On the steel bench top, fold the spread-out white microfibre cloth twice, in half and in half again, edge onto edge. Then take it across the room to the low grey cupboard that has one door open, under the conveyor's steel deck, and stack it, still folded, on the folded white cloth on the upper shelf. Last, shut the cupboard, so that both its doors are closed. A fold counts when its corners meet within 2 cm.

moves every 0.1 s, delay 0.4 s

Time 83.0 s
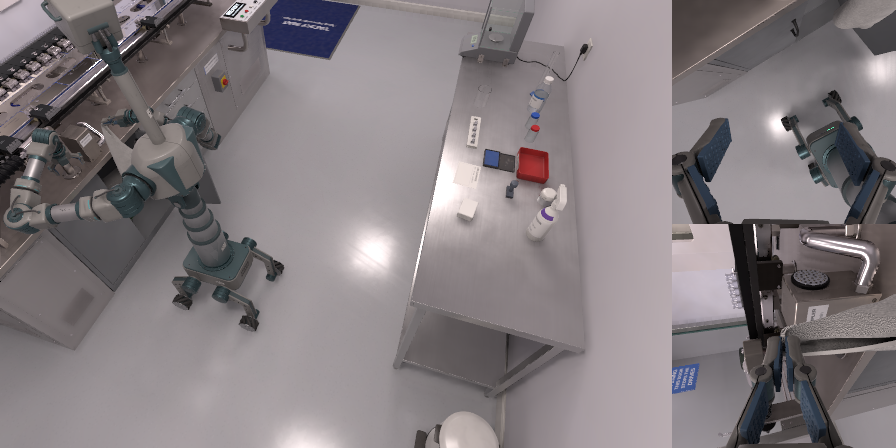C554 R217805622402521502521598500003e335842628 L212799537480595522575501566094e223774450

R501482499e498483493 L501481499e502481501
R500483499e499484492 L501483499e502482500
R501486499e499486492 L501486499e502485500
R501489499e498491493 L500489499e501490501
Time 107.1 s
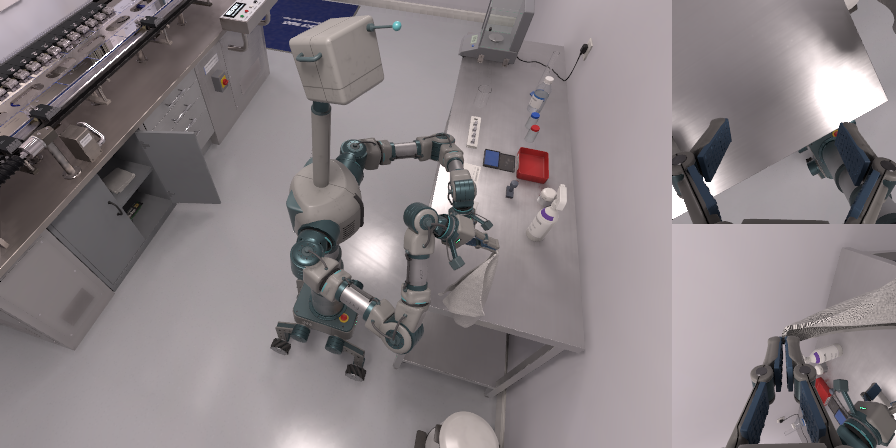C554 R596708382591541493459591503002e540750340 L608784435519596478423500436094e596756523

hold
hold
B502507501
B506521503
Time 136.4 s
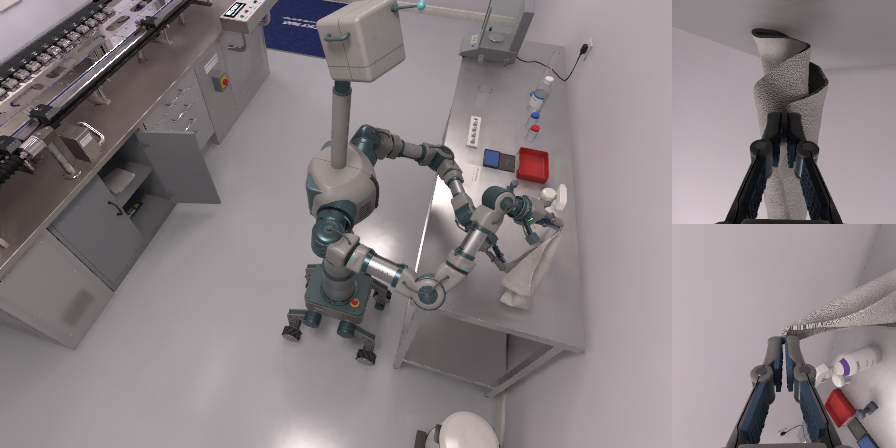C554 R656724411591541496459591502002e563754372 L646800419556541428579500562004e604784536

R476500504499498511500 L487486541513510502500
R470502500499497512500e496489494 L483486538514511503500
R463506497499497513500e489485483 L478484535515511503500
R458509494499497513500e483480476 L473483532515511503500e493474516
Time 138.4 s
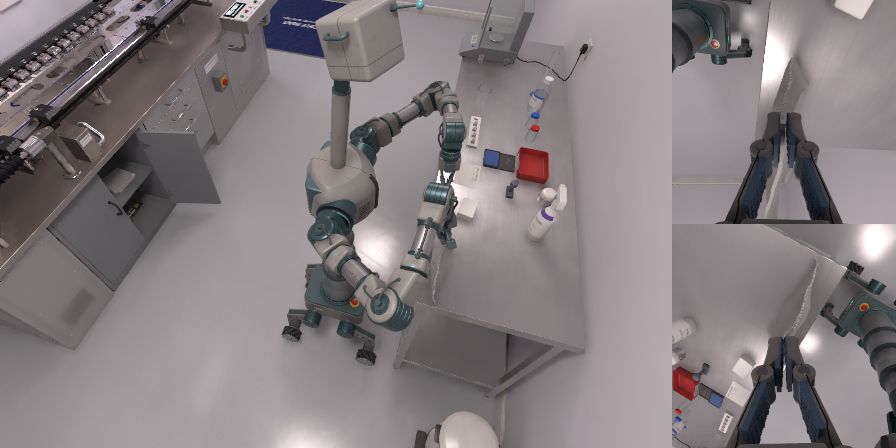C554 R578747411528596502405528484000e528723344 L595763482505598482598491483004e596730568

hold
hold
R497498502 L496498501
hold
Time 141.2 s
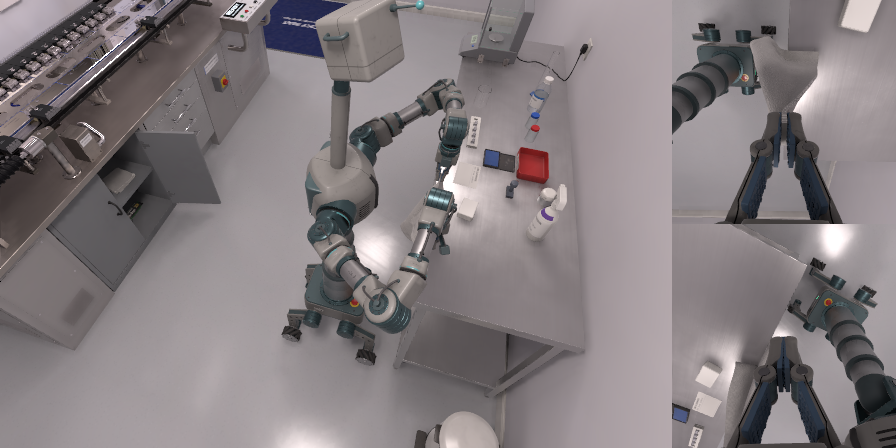C554 R571754411511599502402511483000e528724344 L591755484500600499595500470004e598723559

hold
hold
hold
hold
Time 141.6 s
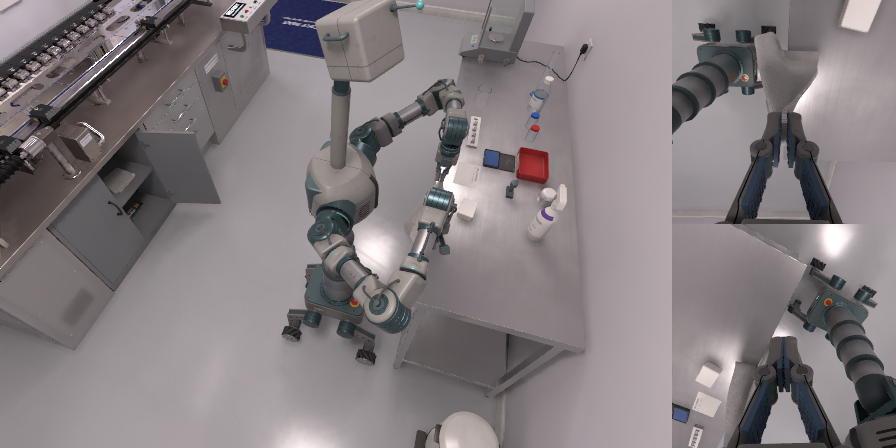C554 R571754411511599502402511483000e528724344 L591755484500600499595500470004e598723559

hold
hold
hold
hold
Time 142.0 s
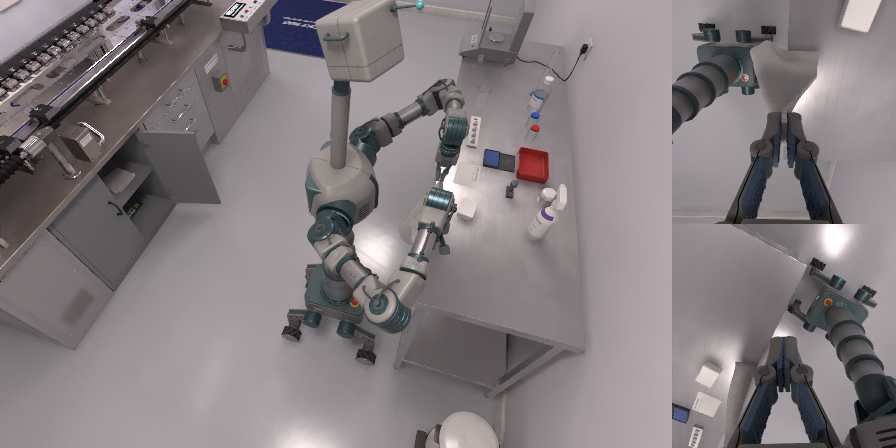C554 R571754411511599502402511483000e528724344 L591755484500600499595500470004e598723559

hold
hold
hold
hold
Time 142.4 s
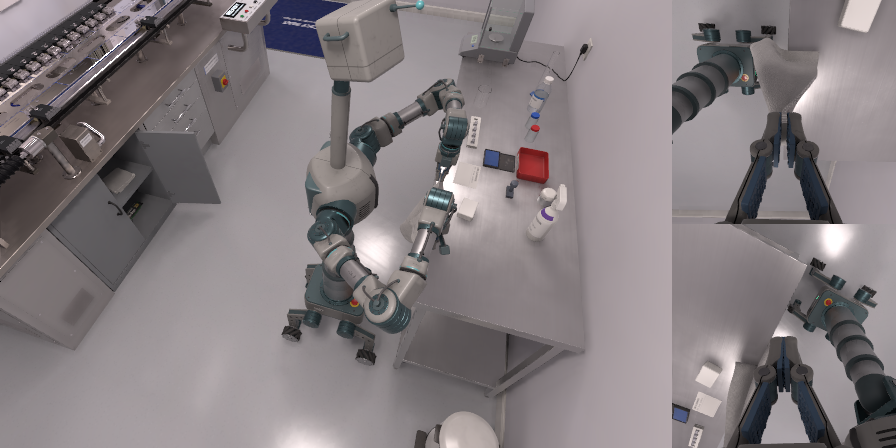C554 R571754411511599502402511483000e528724344 L591755484500600499595500470004e598723559

hold
hold
hold
hold
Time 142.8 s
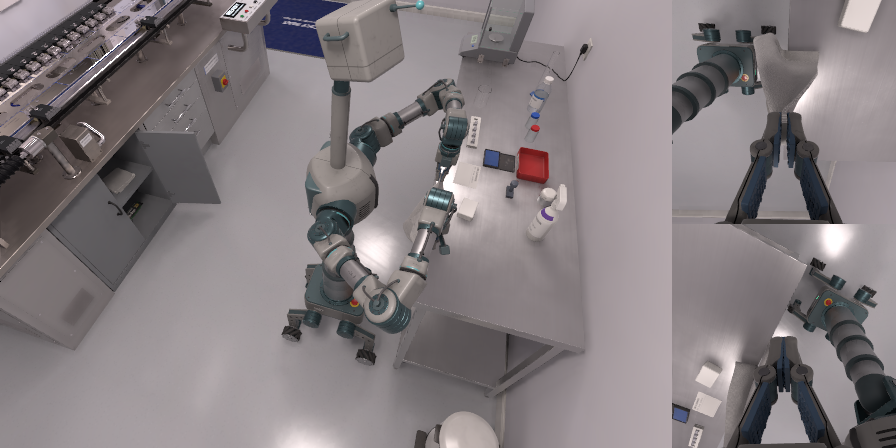C554 R571754411511599502402511483000e528724344 L591755484500600499595500470004e598723559

hold
hold
hold
hold
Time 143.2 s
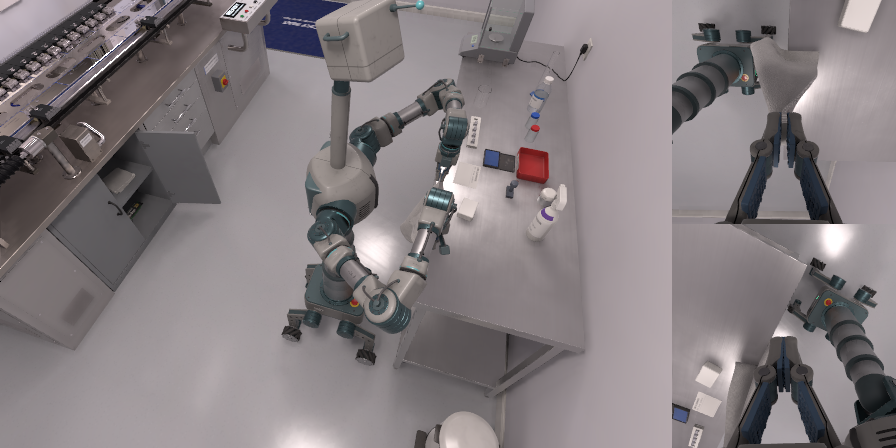C554 R571754411511599502402511483000e528724344 L591755484500600499595500470004e598723559

hold
hold
hold
hold
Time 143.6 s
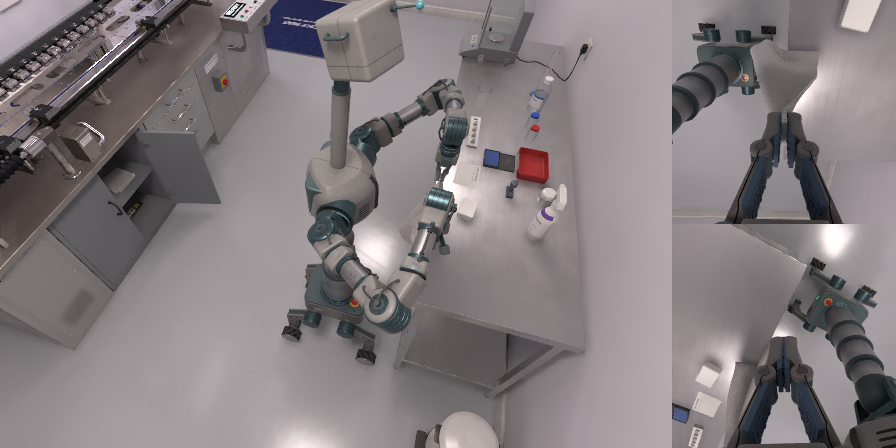C554 R571754411511599502402511483000e528724344 L591755484500600499595500470004e598723559

hold
hold
hold
hold
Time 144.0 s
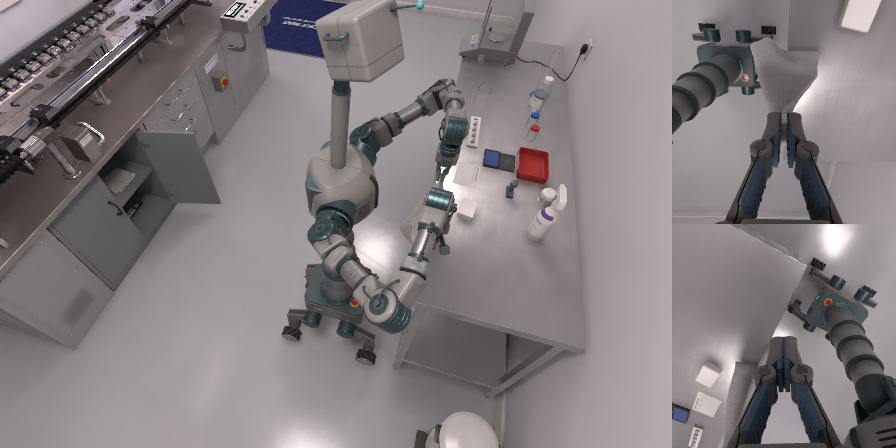C554 R571754411511599502402511483000e528724344 L591755484500600499595500470004e598723559

hold
hold
hold
hold
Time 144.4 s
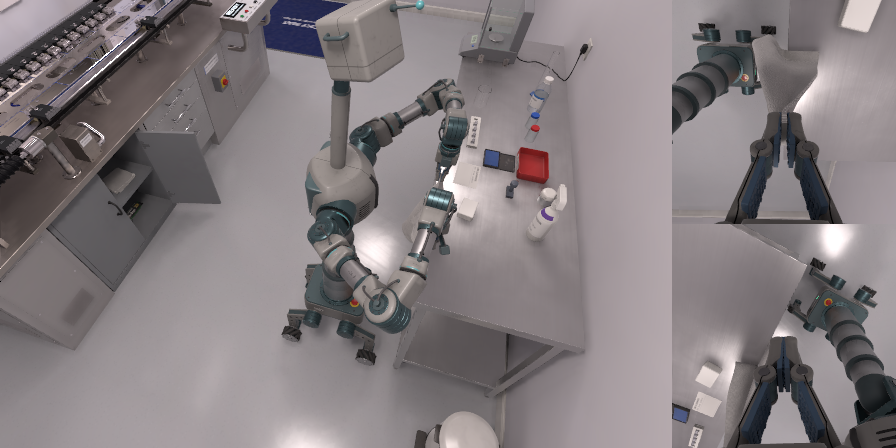C554 R571754411511599502402511483000e528724344 L591755484500600499595500470004e598723559

hold
hold
hold
hold
hold
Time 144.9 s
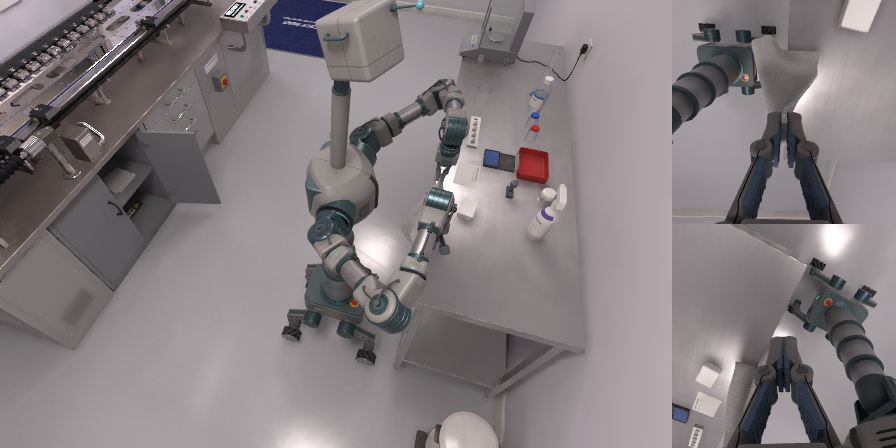C554 R571754411511599502402511483000e528724344 L591755484500600499595500470004e598723559

hold
hold
hold
hold
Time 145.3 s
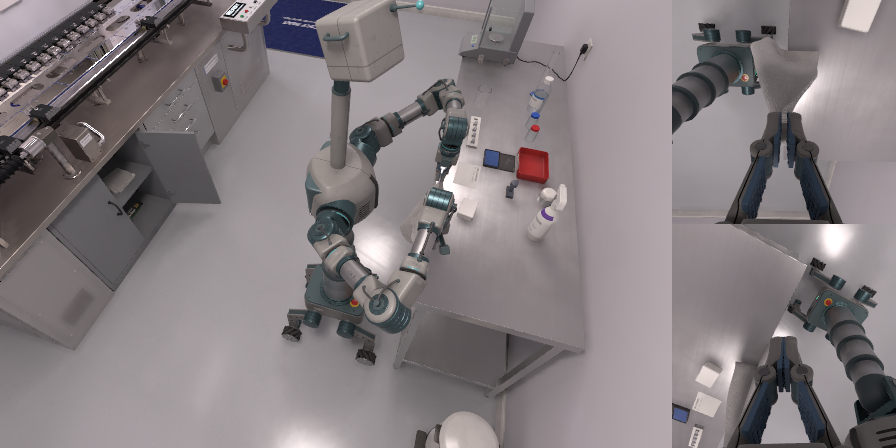C554 R571754411511599502402511483000e528724344 L591755484500600499595500470004e598723559

hold
hold
hold
hold
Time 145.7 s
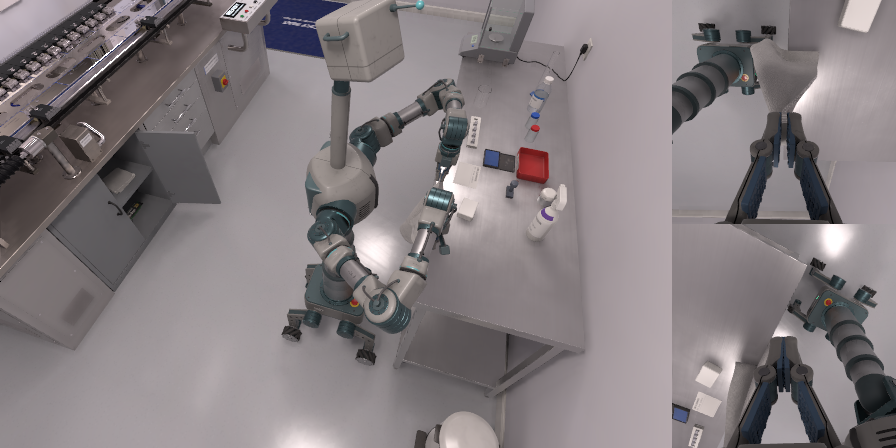C554 R571754411511599502402511483000e528724344 L591755484500600499595500470004e598723559

hold
R502503497499488502510 L507487496499500497500e499493495
R505506493498476503517 L516475490498500494500e495480492
R507507491498473504500 L519470488498500493500e492475491
R506508491498472504518e501503500 L519471488498500493500e491475491
R506508492498472504500e501501500 L520472488498500493500e493480489
R506506492498473503508e504504501 L520472488498500493500e494482488
R507508494498472502500e503501501 L520474488498500494500e496485487
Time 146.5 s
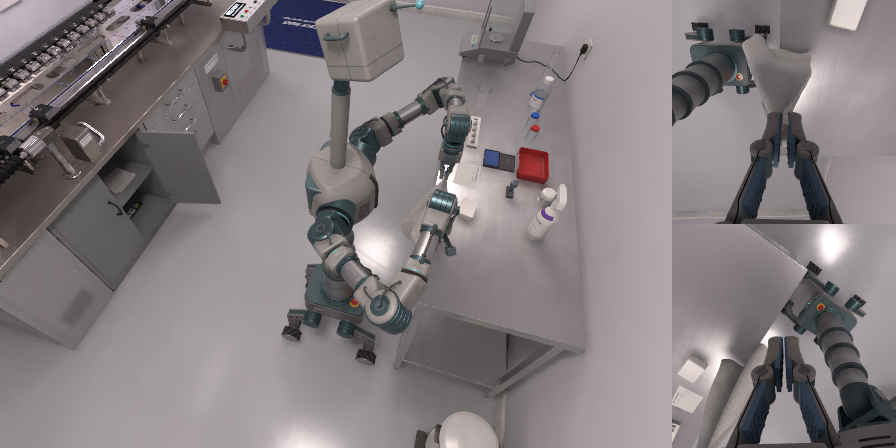C554 R572755410509600502405509471001e529726343 L593751482503600498595497470004e597718558

R508509495499472502507e503501501 L521477488498500494500e498488486
R509508496500472501500e505506501 L521480488499500495500e495486487
R509509498500472500506 L521482488499500495500e495486486
R509509499500472499500 L522482488498500495500e498491484
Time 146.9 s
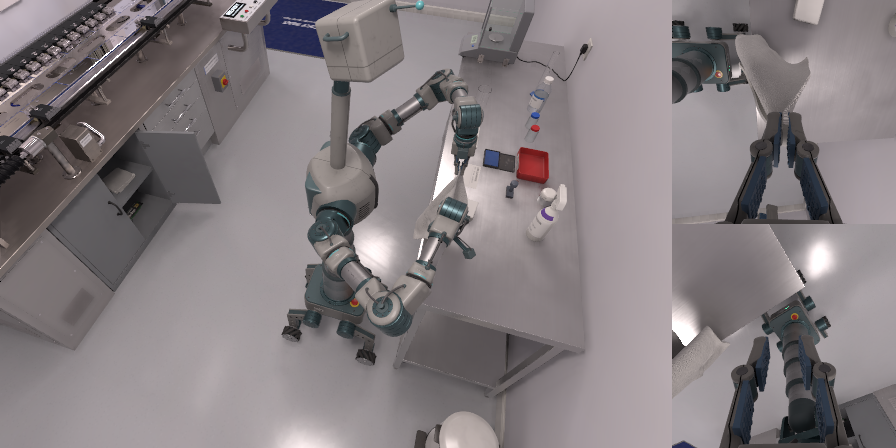C554 R576759405502600501429502430032e530728343 L604737476514599495594486470004e593709553

R509509499500472499506 L522482488498500496500
R510510500500472500500 L522483488499500496500
R510510500500473499504 L522484488499500496500
R510510501501475495500 L522488488499500496500
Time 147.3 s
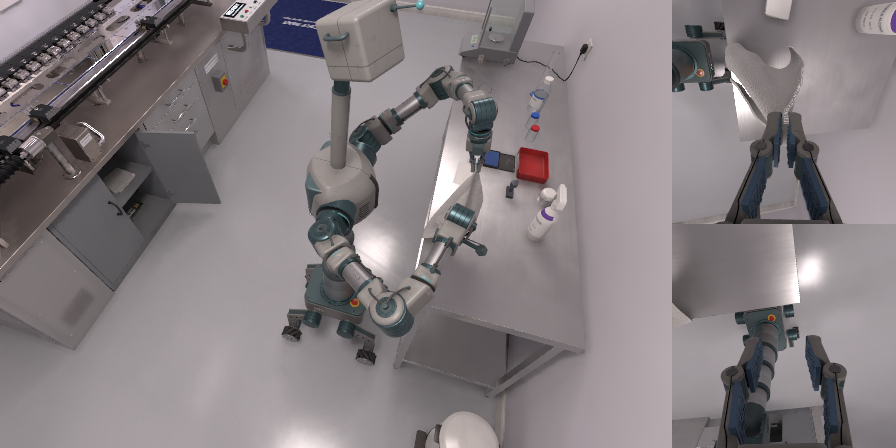C554 R580763403499600501460500408041e532730344 L612730471519598494593480471004e591702547

R511510504504477491500 L521491489499501497500
R512510507507480486500 L520494490
R513510508509482481503 L519497490499500499500
R513511509510483479500 L519498491
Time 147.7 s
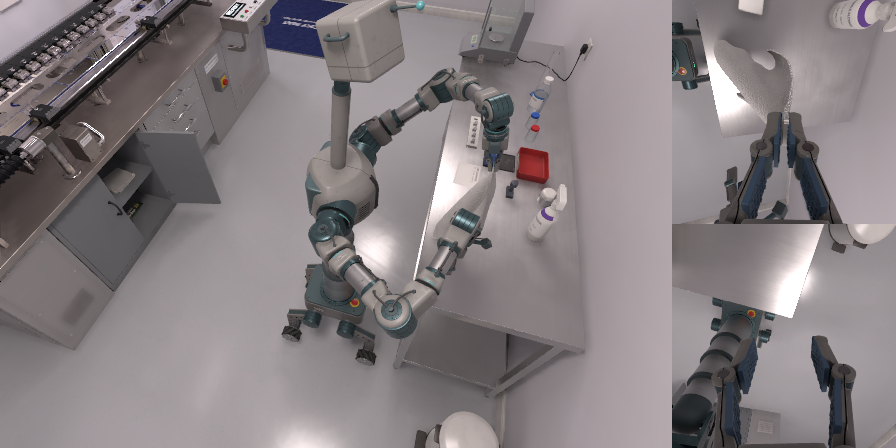C554 R585769402500600500507500400053e535735344 L624721465525596492592474471004e591700539

R514511510510484479500e478520486 L518498491
R514510511511484480500 L517500491
R514510512511484480500 L516502493
R518512514514489479500 L513507496
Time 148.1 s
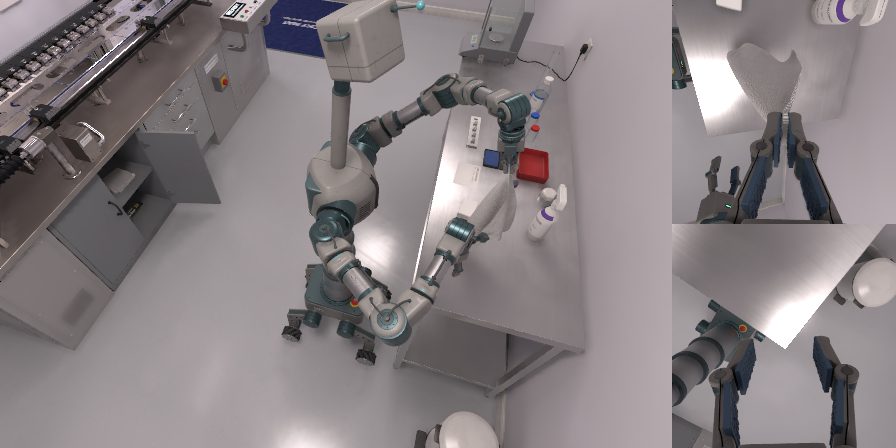C554 R591774405518598511539504408056e531742341 L634719460527596491591472471004e593700531

R522513516517494478500 L508512498
R523513517518497479500 L505515500
R521511516517498481500 L504515501
R512506510511499488500 L501509502
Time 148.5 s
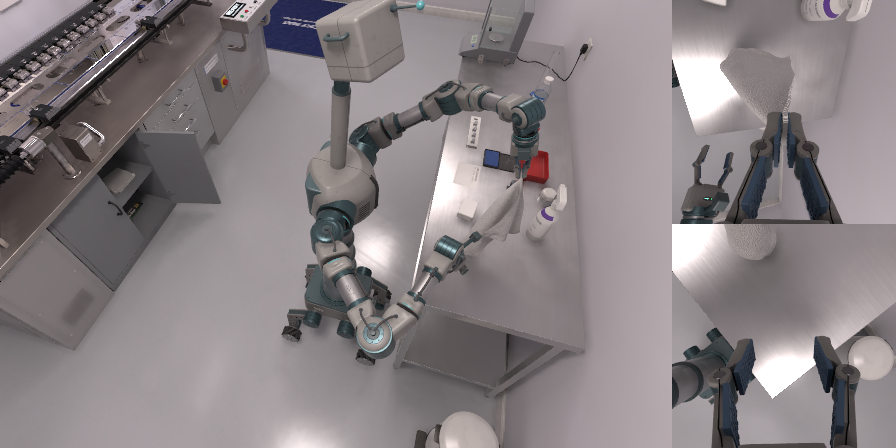C554 R598779409541585533562501421056e522751336 L642719455527596491591471471004e594701524

R503501504
L498498502
hold
hold
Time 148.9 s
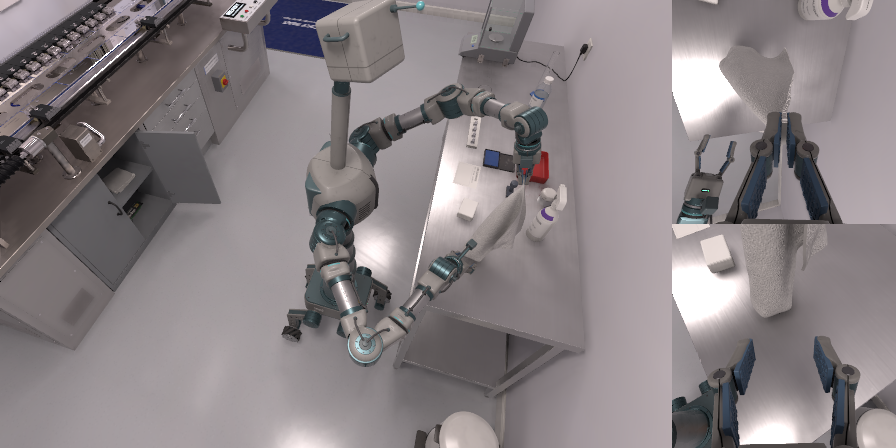C554 R608785415560559555568500426056e516763334 L646726454528596491591471471004e596704524

hold
R500499502
R500499503 L499499503
hold
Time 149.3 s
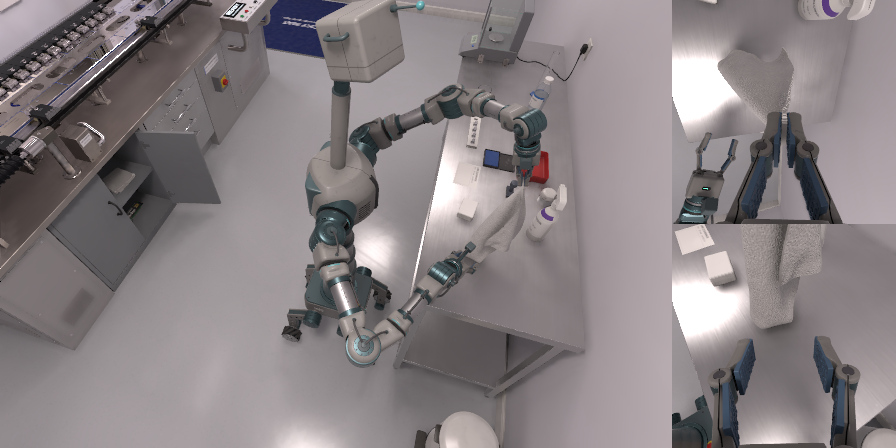C554 R609786416562554557568500426056e515765334 L645727454528596491591471471004e596705524

hold
R499498502
hold
hold
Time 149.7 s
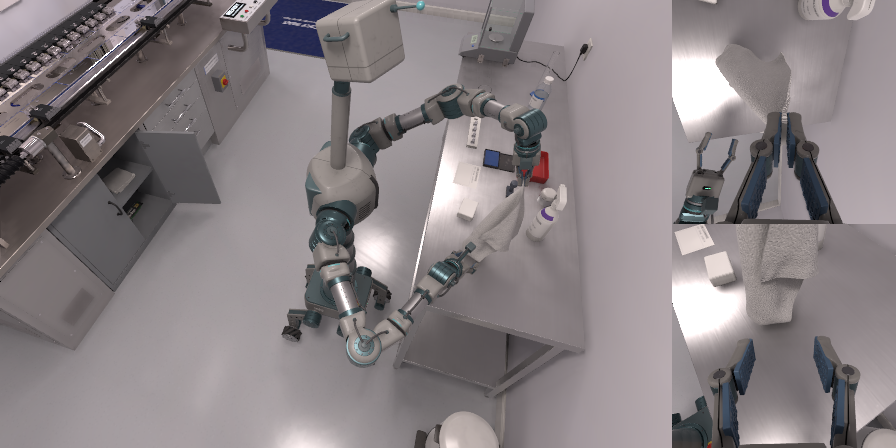C554 R609786416562554557568500426056e515765334 L646727454528596491591471471004e596705525

hold
hold
hold
hold
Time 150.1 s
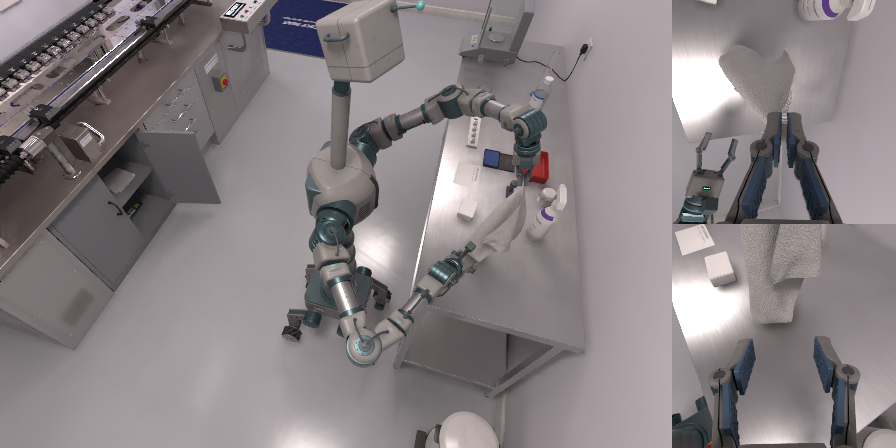C554 R609786417562554557568500426056e515765334 L646727454528596491591471471004e596705525

hold
hold
hold
hold
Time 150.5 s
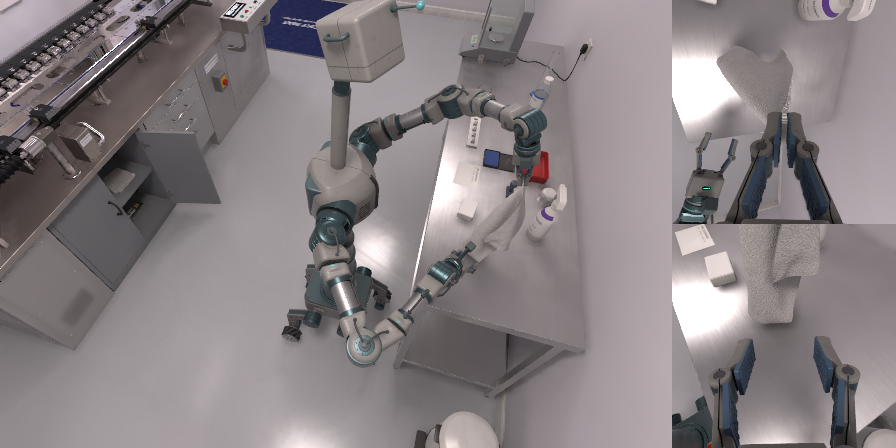C554 R609786417562554557568500426056e515765334 L646727454528596491591471471004e596705525

hold
hold
hold
hold
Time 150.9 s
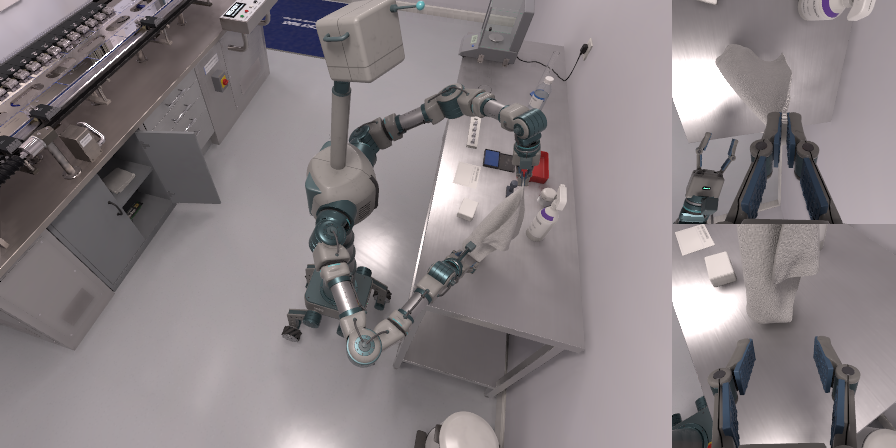C554 R609786417562554557568500426056e515765334 L646727454528596491591471471004e596705525

hold
hold
hold
hold
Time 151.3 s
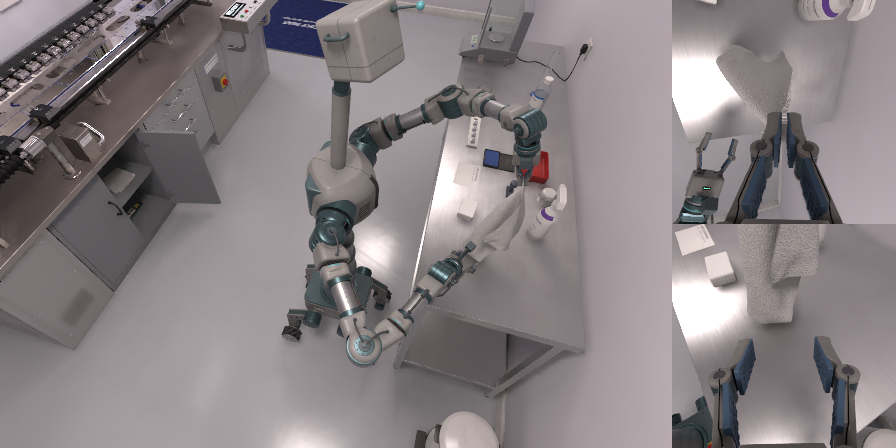C554 R609786417562554557568500426056e515765334 L646727454528596491591471471004e596705525

hold
hold
hold
hold
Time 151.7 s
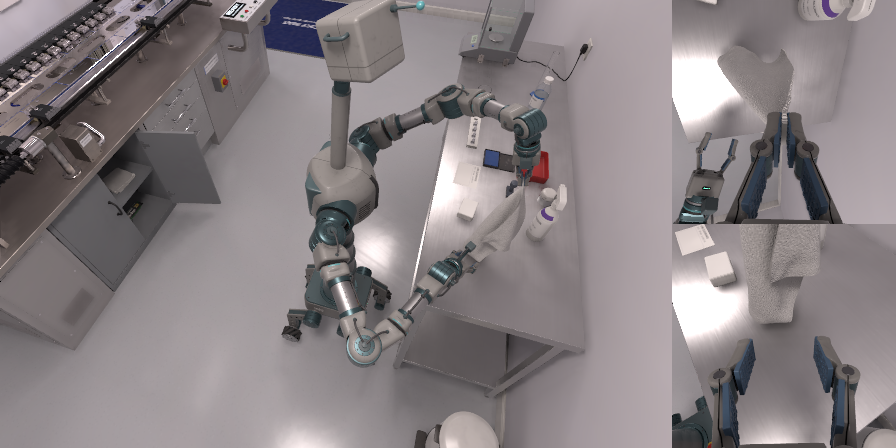C554 R609786417562554557568500426056e515765334 L646727454528596491591471471004e596705525

hold
hold
hold
hold
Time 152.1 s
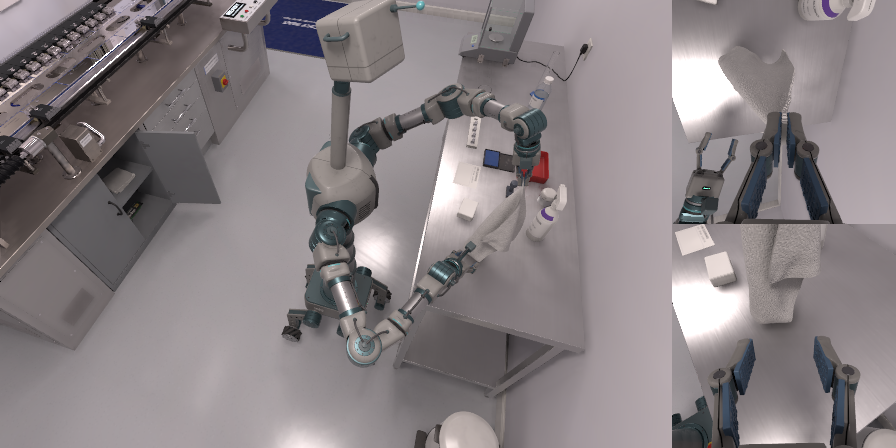C554 R609786417562554557568500426056e515765334 L646727454528596491591471471004e596705525

hold
hold
hold
hold
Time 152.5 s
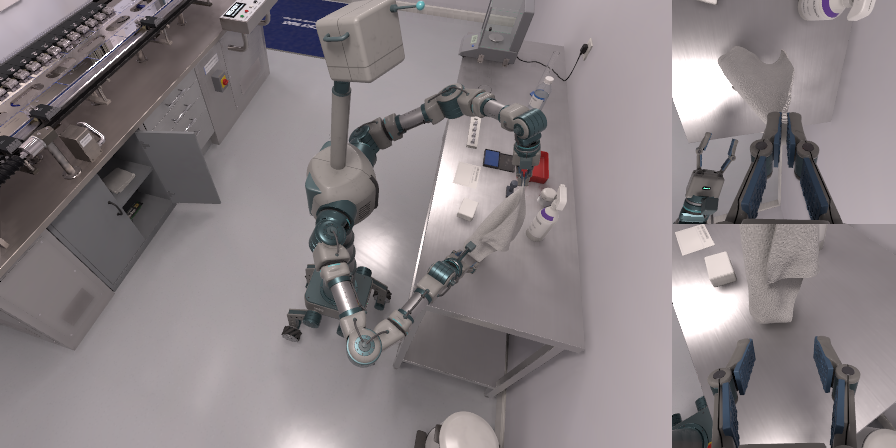C554 R609786417562554557568500426056e515765334 L646727454528596491591471471004e596705525

hold
hold
hold
hold
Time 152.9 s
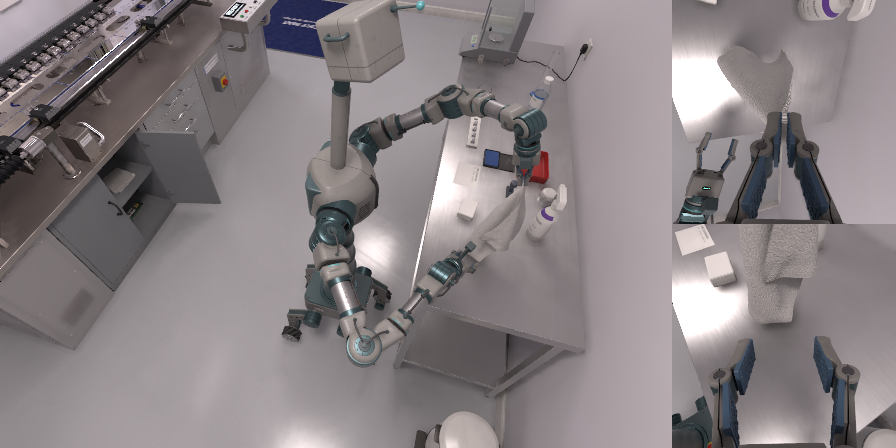C554 R609786417562554557568500426056e515765334 L646727454528596491591471471004e596705525

hold
hold
hold
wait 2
R502499510500507499500
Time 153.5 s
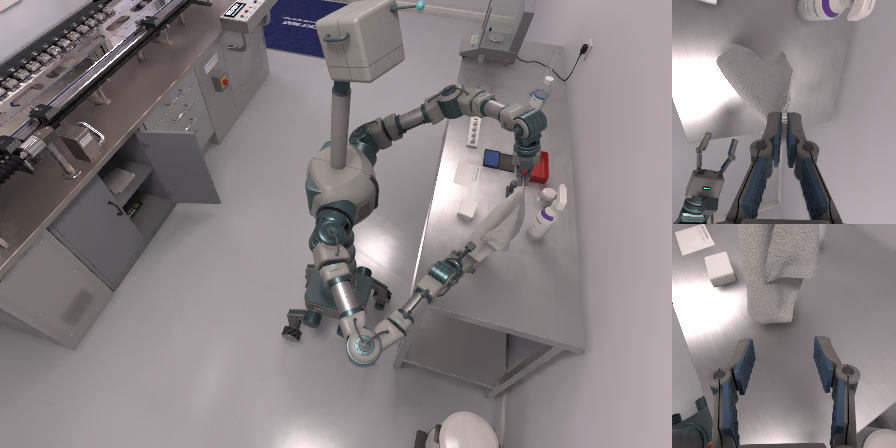C554 R609786417562554557568500426056e515765334 L646727454528596491591471471004e596705525

R504499518500513497495
R505498522500516496500
R505497522501517496492
R504498522501517496500e528518517
R504498521501516496497
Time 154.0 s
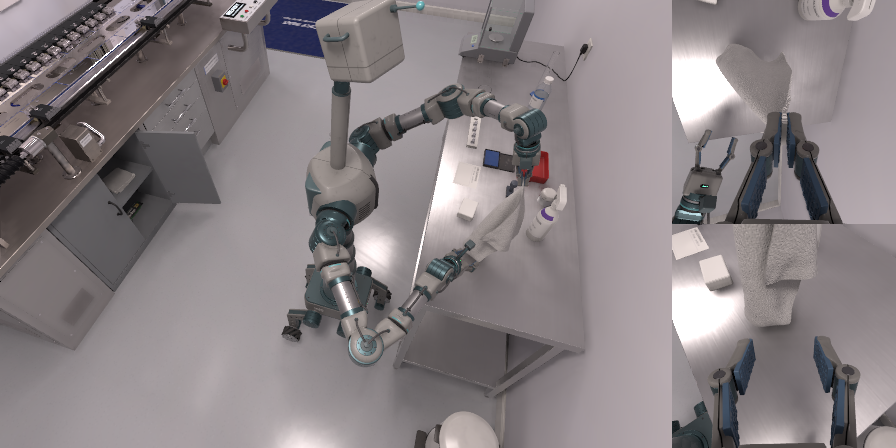C554 R610786419566553553562500422056e516766335 L646727454528596491591471471004e596705525

R505497521501516497500 L499498501
R504497521501517497496
R504498521501517496500
R504498521501517496497
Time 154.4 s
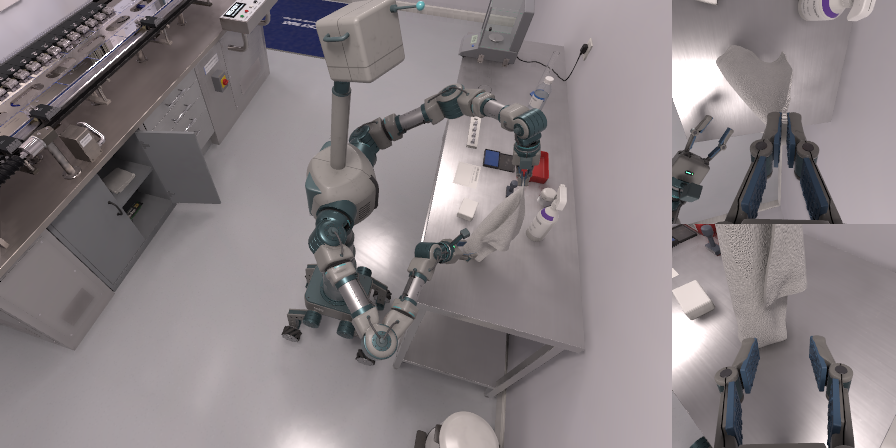C554 R612786427578549538544498410048e527773341 L646727454528596491591471471004e596705525

R503499521501516497500
R503499519500515497500
R501499512500510498500
R499499505
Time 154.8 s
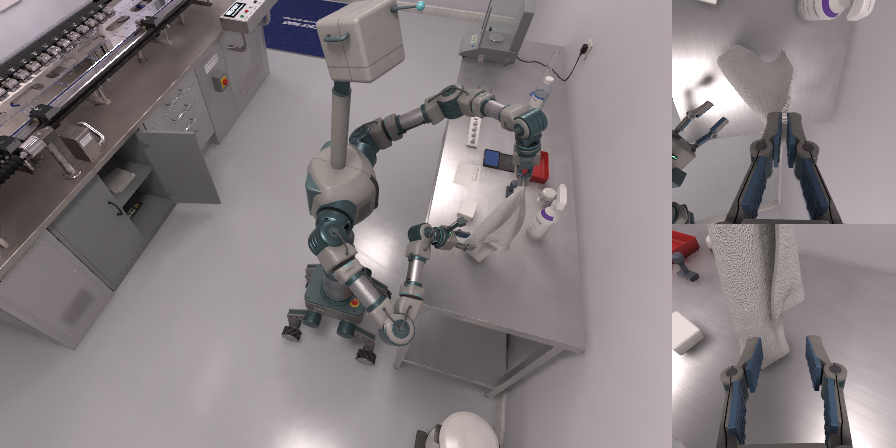C554 R615785436589544516518499402040e541781353 L646727454528596491591471471004e596705524

hold
hold
hold
hold
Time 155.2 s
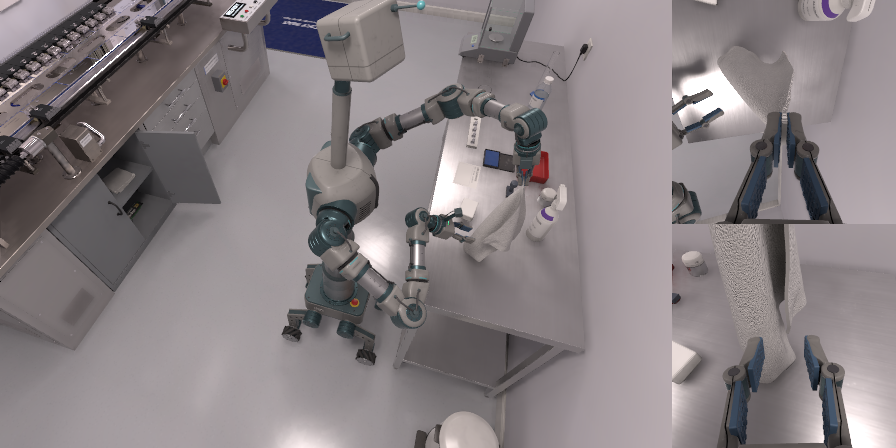C554 R616785443591541500500500400039e552786368 L646727455528596491591471471004e596705524

R499498499
R498498498
R498498499
hold
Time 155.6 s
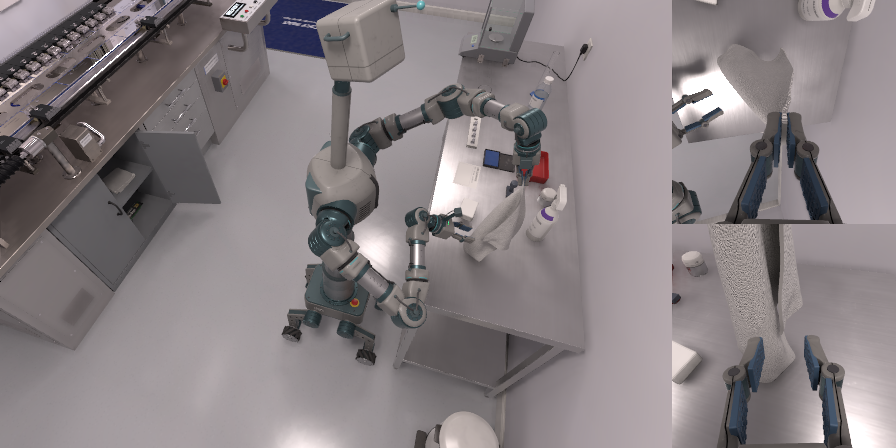C554 R616785443591541500500500400039e553786368 L646727455528596491591471471004e596705524

hold
hold
hold
hold
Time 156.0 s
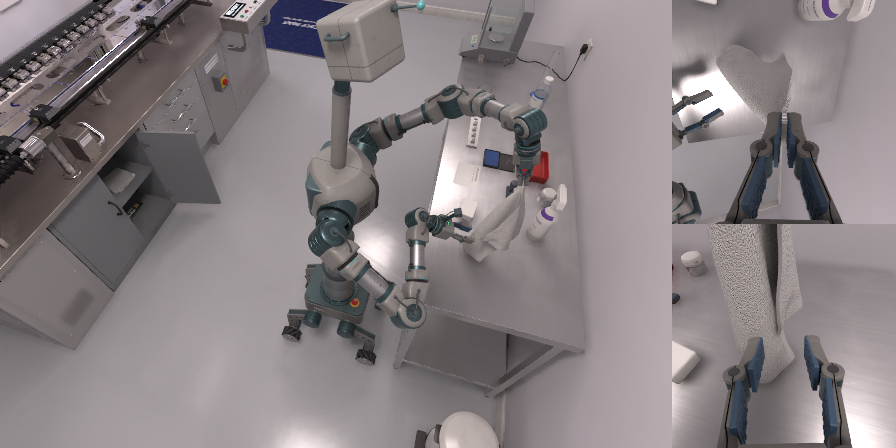C554 R616785442591541500500500400039e552786368 L646727455528596491591471471004e596705524

hold
hold
hold
hold
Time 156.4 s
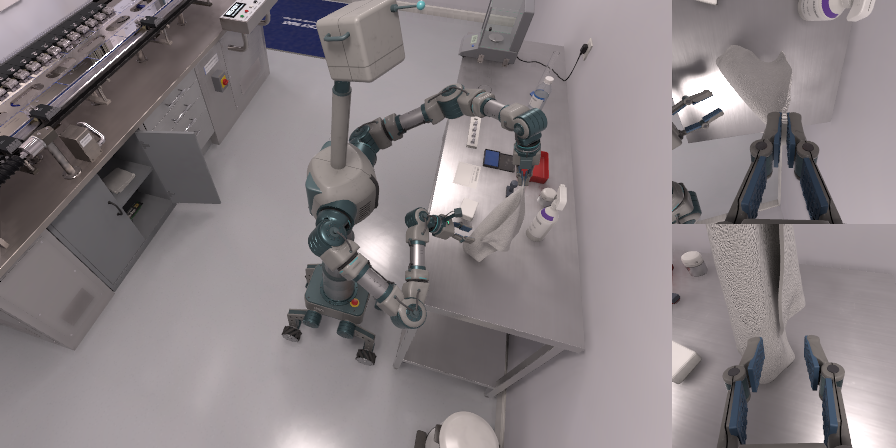C554 R616785442591541500500500400039e552786368 L646727455528596491591471471004e596705524

hold
hold
hold
hold
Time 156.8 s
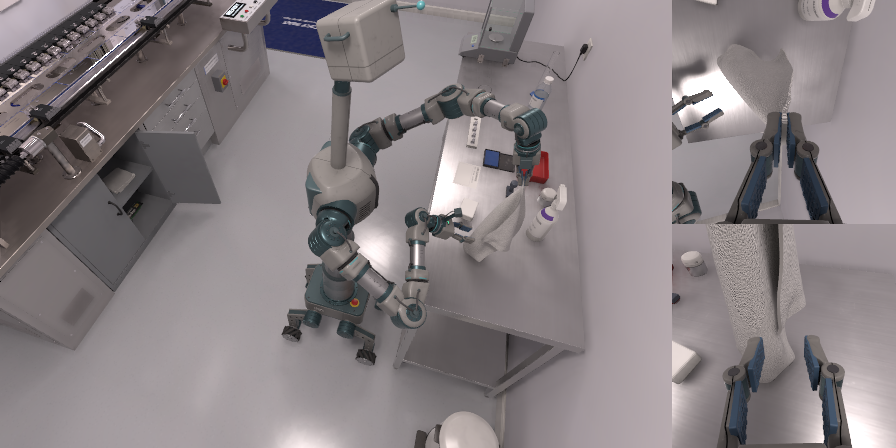C554 R616785442591541500500500400039e552786368 L646727455528596491591471471004e596705524

hold
hold
hold
hold
